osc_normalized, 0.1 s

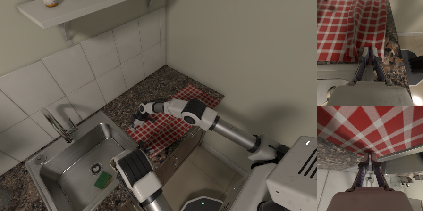R 775 -28 930, 32 40 -86, -79 62 0, 5. L 576 2 931, -5 -81 -59, -100 6 0, 7. Camera 232 248 1835, 46 -45 -76, -72 -69 -3

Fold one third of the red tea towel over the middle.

[0.000, 0.000, 0.000, 0.000, 0.000, 0.000, 0.85, 0.000, 0.000, 0.000, 0.000, 0.000, 0.000, 0.86]
